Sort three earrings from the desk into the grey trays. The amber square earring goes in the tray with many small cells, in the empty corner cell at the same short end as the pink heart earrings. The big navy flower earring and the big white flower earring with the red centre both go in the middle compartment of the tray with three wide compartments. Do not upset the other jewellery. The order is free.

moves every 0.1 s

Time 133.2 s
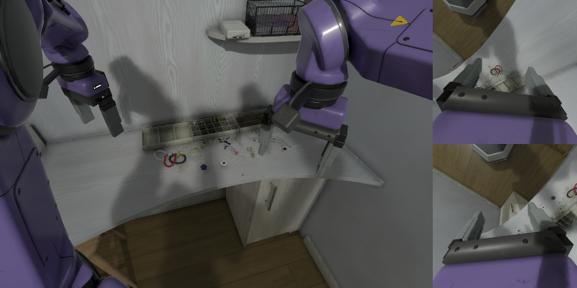C542 R533571317500600500413500549094e577520246 L430577351500600500413500549094e463506276

L500500500500500500460
L504503501500499500460e506502502
L510509504501498499464e515505505
L521518510503496498500e521507508
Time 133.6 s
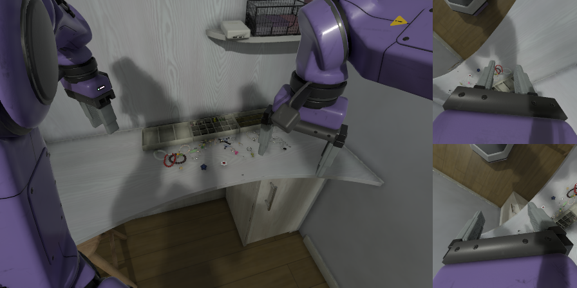C542 R533571317500600500413500549094e577520246 L432579352501600501412500547040e465506277

L531527516505495498500
L539534521506493497500
L543539522507492497500
L544541522508491496500
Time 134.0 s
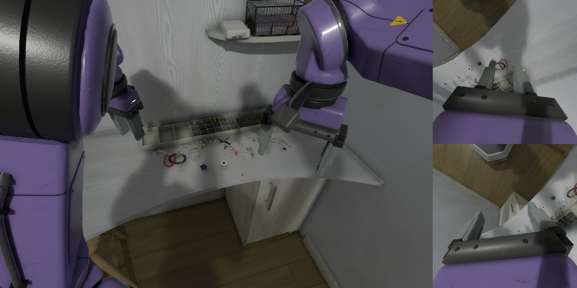C542 R533571317500600500413500549094e577520246 L445591359504600508408500540040e471509281

L545542522508491497500
L545542522508491497500
L545543523508491497500
L543542524509491497500e509510517
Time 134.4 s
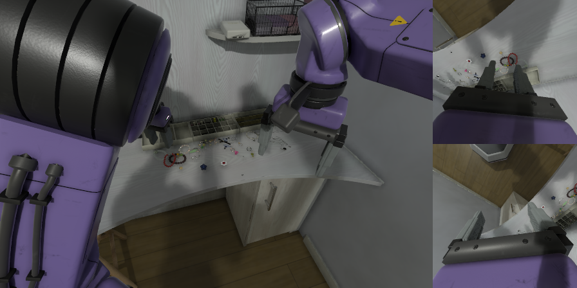C542 R533571317500600500413500549094e577520246 L460606367505598517404500530040e478513285

L542541525509491497500e503509520
L542540526509491497500e503511522
L545539527509491498500e506514523
L545541525508491498500e508517525
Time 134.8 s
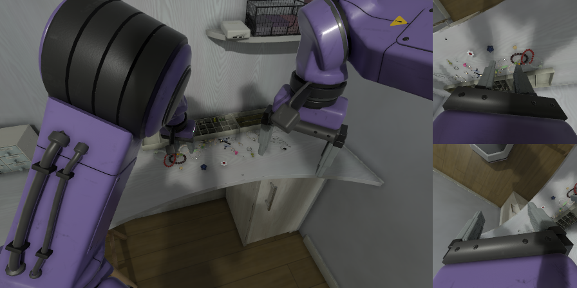C542 R533571317500600500413500549094e577520246 L475620376505596527402500519040e480517293

L543543523509492498500e511520525
L535543518508493498500e513522523
L525539514507494498500
L515530509505495499500
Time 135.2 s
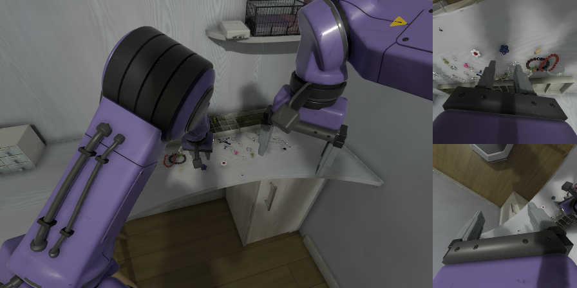C542 R533571317500600500413500549094e577520246 L486635382504593535401500510040e485525301

L507521505
L503513502
L501506500
hold
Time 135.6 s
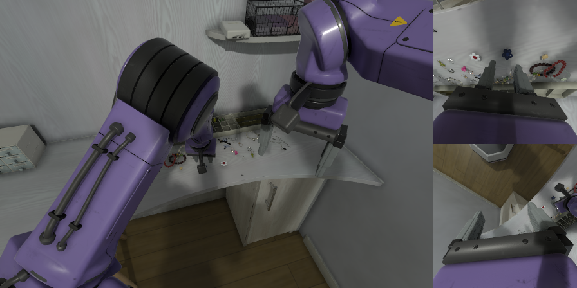C542 R533571317500600500413500549094e577520246 L487639383503593537400500509040e486528304

hold
hold
L499506499
L499513499
L499519498
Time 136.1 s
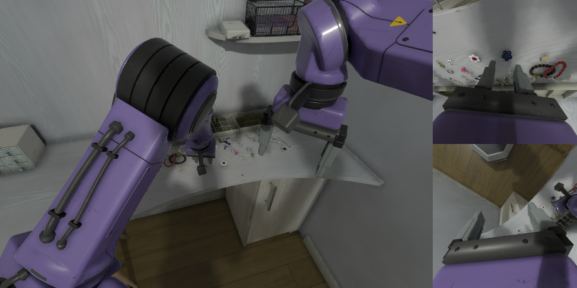C542 R533571317500600500413500549094e577520246 L487641382503593537400500509040e485529305

L499521500
L499517500
L499512500
L500506499
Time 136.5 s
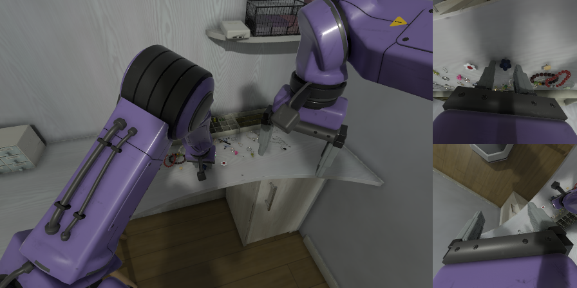C542 R533571317500600500413500549094e577520246 L487647382503593537400500509040e484532309

hold
hold
hold
L500500500500500500477
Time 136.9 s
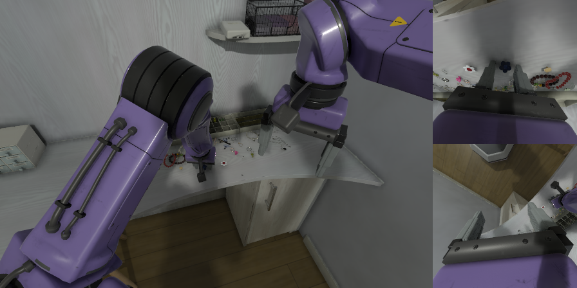C542 R533571317500600500413500549094e577520246 L487648382503593537400500509040e484532309

hold
hold
hold
L500498500
L500491500
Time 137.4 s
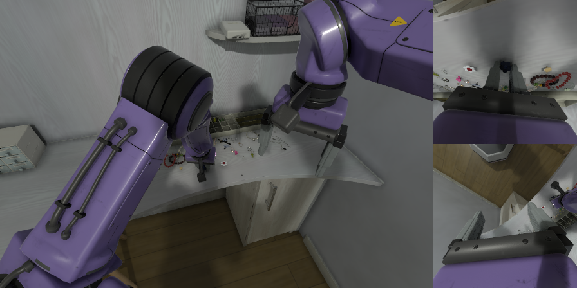C542 R533571317500600500413500549094e577520246 L487648382503593537400500509023e484532309

L499481501500499500490
L494468507500497500500
L486460516500494500500
L476468528500492500500
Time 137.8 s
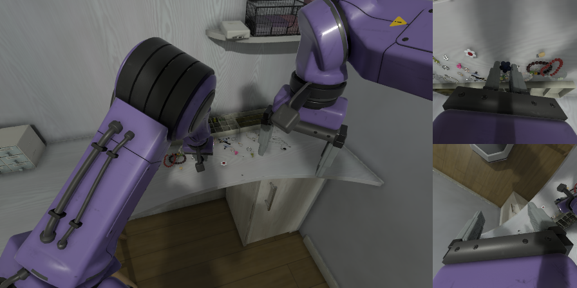C542 R533571317500600500413500549094e577520246 L484637386502593538400500505023e485529305

L467483539500491500500
L461496546500491500500e490519527
L457499549501490500500
L457499549501491500500
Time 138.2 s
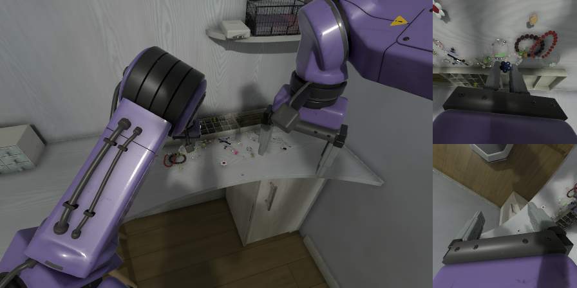C542 R533571317500600500413500549094e577520245 L471634401498593537400501493023e482533312

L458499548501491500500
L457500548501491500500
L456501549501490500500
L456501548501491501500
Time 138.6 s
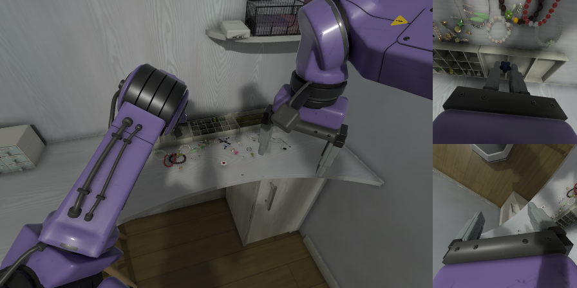C542 R533571317500600500413500549094e577520246 L458634416494593537401501484023e474543324

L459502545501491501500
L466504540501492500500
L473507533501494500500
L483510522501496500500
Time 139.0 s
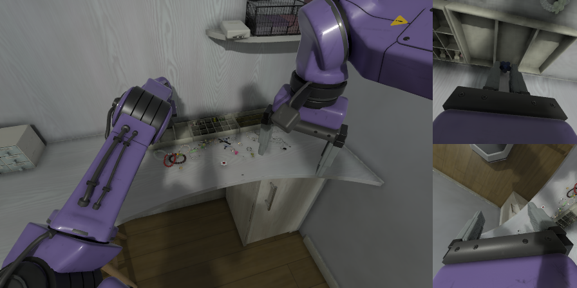C542 R533571317500600500413500549094e577520246 L445636430490593536403500474023e464557333

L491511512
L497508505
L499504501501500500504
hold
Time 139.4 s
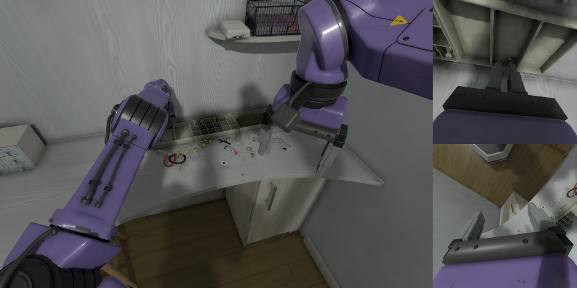C542 R533571317500600500413500549094e577520246 L442639433489593536404500472017e461562334

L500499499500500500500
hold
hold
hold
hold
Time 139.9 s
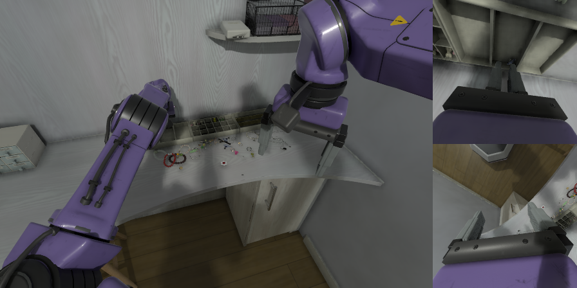C542 R533571317500600500413500549094e577520246 L442638433489593536404500472017e461562334

L507499496500501500524
L515498491500502500500
L529496481500504500500
L540493472500506500500
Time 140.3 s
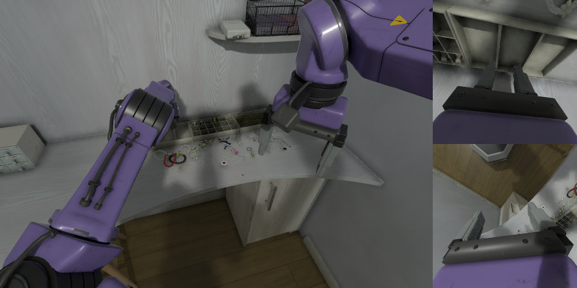C542 R533571317500600500413500549094e577520246 L449638429491593537403500475041e465558332

L549492465500507500500
L551493461500508500500
L552496460499508500500
L552497461499508500500e533477471
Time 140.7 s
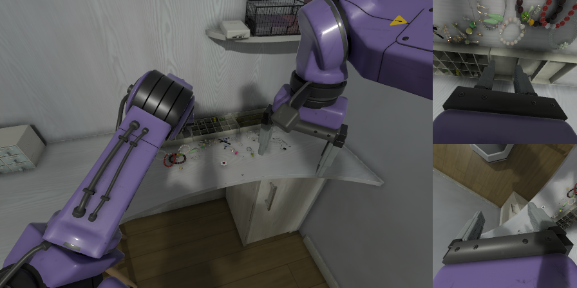C542 R533571317500600500413500549094e577520246 L466636416494592538401500485041e476545324

L552499463499508500500
L552500464499508500500
L551502464499508500500
L551504464499508500500
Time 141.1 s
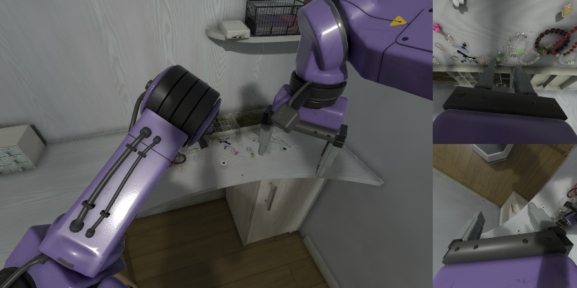C542 R533571317500600500413500549094e577520246 L482635405497593538400500493041e486540314

L550507463500508500500e514487477
L548508463500508500500e507486481
L543507466500507499500e501486486
L535506472499505499500e501490489
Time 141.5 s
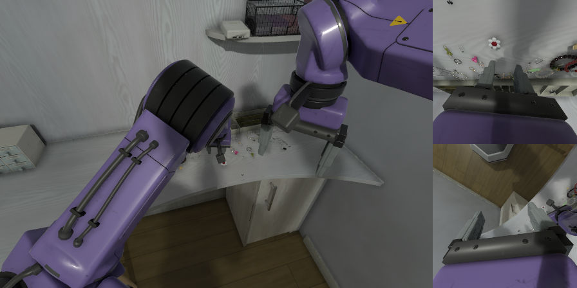C542 R533571317500600500413500549094e577520246 L500638391501592538400500503041e490535307

L526504480499503499500e501494493
L518504487e502497495
L510502493500501500500e501499498
hold
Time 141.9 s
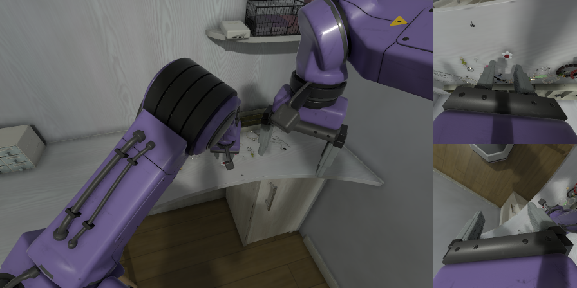C542 R533571317500600500413500549094e577520246 L506639387502593538400500505041e491534304

hold
hold
hold
L500506500
L500512500
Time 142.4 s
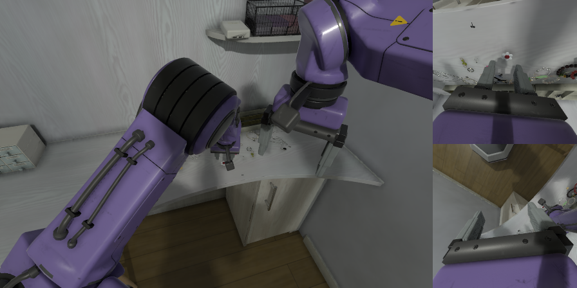C542 R533571317500600500413500549094e577520246 L506640387502593538400500505041e491534305

L500519501
L500520502
L500517502
L500512501
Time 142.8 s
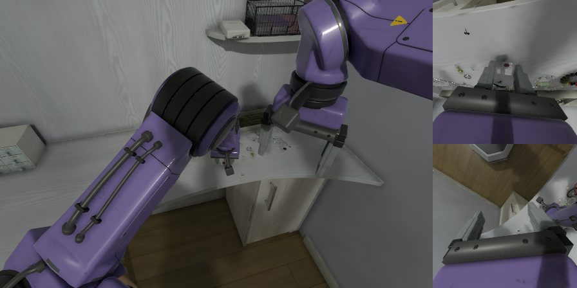C542 R533571317500600500413500549094e577520246 L506646387502593537400500505041e492538307

L500506500
hold
hold
hold
L500500500500500500476
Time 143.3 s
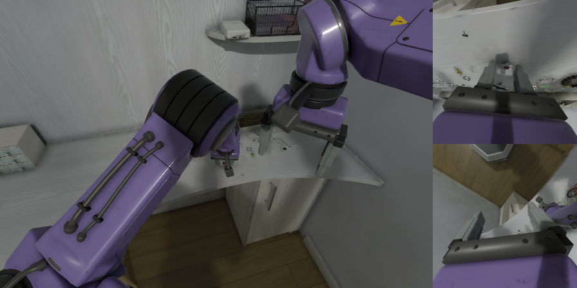C542 R533571317500600500413500549094e577520246 L506648387502593538400500505041e492539308

hold
hold
hold
L500495500
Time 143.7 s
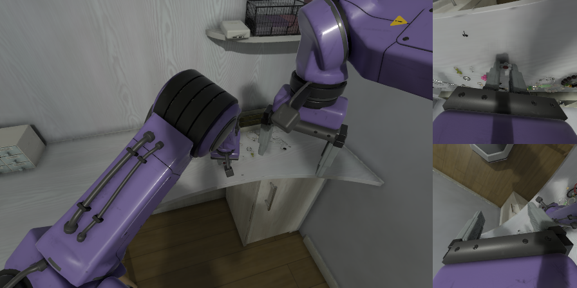C542 R533571317500600500413500549094e577520246 L506648387502593538400500505023e492539308

L500487500500500500492
L495475503500498500500
L485464509500496500500
L471464517500493500500
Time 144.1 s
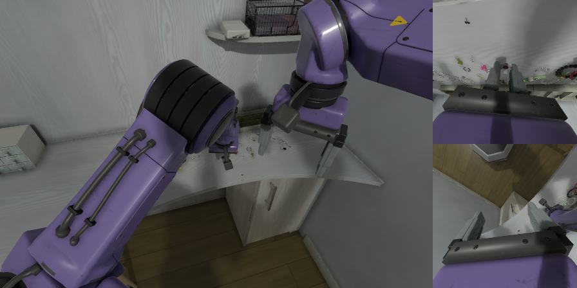C542 R533571317500600500413500549094e577520246 L503639389501592538400500503023e491535306

L457474524500492500500
L448488528500492500500
L443497530500492500500
L443501530500492500500
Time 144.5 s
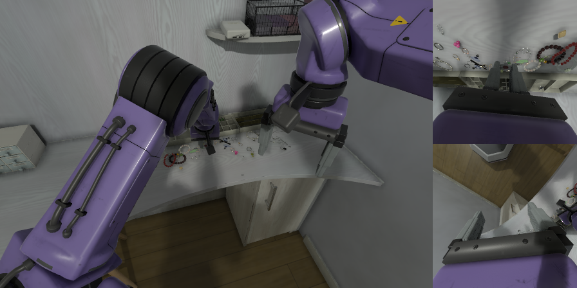C542 R533571317500600500413500549094e577520246 L486634398498593537400500493023e483532311

L443501531500491500500
L443500532500491500500
L442499532500491501500
L442498533500492501500
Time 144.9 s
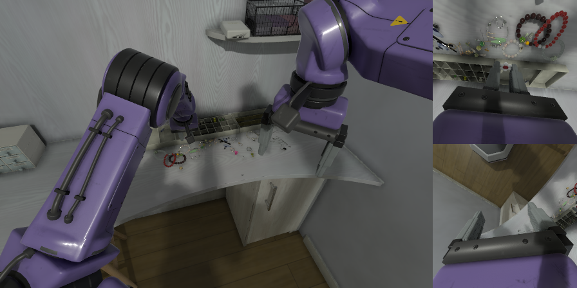C542 R533571317500600500413500549094e577520246 L466634409494593536402500482023e473536319

L443499533501492500500
L447501531501493500500
L454505526501494500500
L467509517501496500500
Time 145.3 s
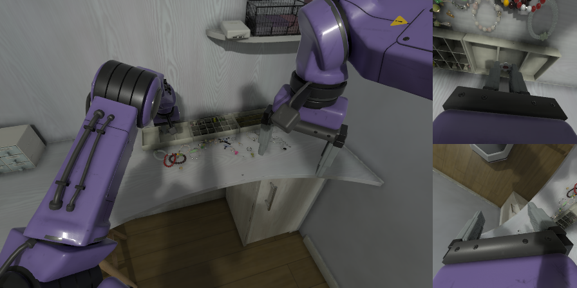C542 R533571317500600500413500549094e577520246 L448635420491593536403500474023e463542327

L481512508
L493510503
L499506500500499501500
hold
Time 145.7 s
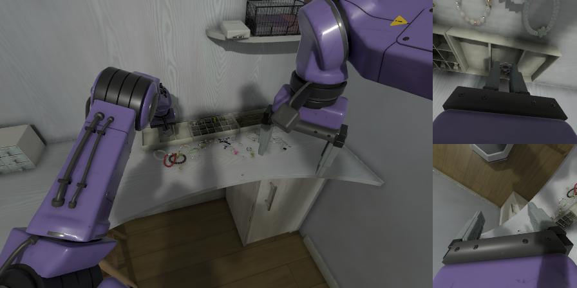C542 R533571317500600500413500549094e577520246 L445638421490593536404500473023e460546329

hold
hold
hold
L501506499
L502512499
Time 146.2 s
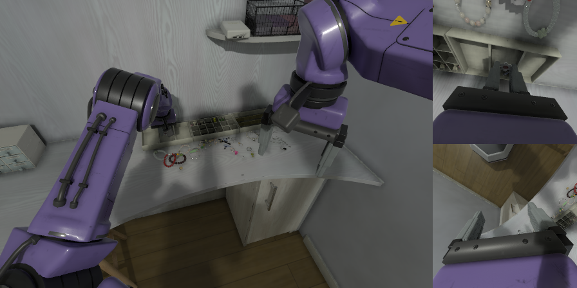C542 R533571317500600500413500549094e577520246 L445640421489593536404500472023e461546329

L501518499
L501519501e503512504
L500516500e503511504
L501510500
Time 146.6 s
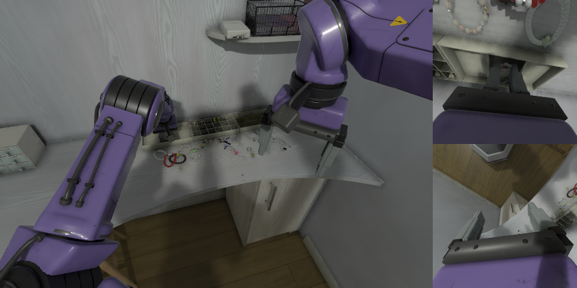C542 R533571317500600500413500549094e577520246 L446645421489593536404500472023e462550331

L501505499
hold
hold
hold
L500500500500500500515
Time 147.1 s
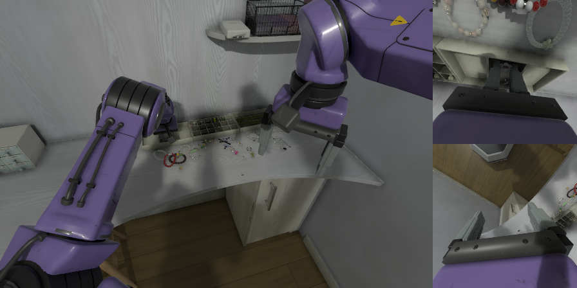C542 R533571317500600500413500549094e577520246 L446646421489593536404500472023e462551331

L500500500500500500507
hold
hold
L500495500
